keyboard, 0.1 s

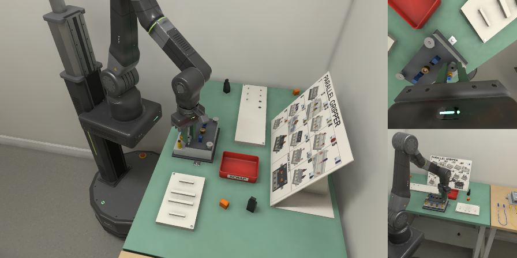R -21 679 690, 0 100 0, -77 0 -64, 23. Base. Camera 774, 0 68 73, 100 1 0

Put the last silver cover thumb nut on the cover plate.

> f2 x22
